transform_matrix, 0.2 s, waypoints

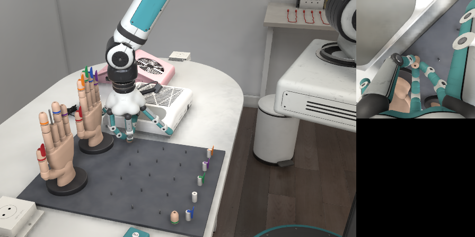R 561 221 46, 6 -9 -99, -12 99 -10, 14, tips 0 -15 147, 111 -36 131, 9 11 148, -9 13 148, -112 -37 129. Camera -13 907 598, 44 -74 -50, -86 -51 -1
matrix: -0.991 -0.119 0.063 0.561 -0.125 0.988 -0.092 0.221 -0.051 -0.099 -0.994 0.046; gripper: 0.014; thumb: 0.000 -0.015 0.147; index: 0.111 -0.036 0.131; middle: 0.009 0.011 0.148; ring: -0.009 0.013 0.148; little: -0.112 -0.037 0.129

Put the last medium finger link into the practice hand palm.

matrix: -0.991 -0.120 0.063 0.560 -0.125 0.988 -0.092 0.221 -0.052 -0.099 -0.994 0.078; gripper: 0.006; thumb: 0.000 0.015 0.123; index: 0.105 -0.034 0.136; middle: -0.008 -0.011 0.127; ring: 0.008 -0.010 0.127; little: -0.106 -0.035 0.134
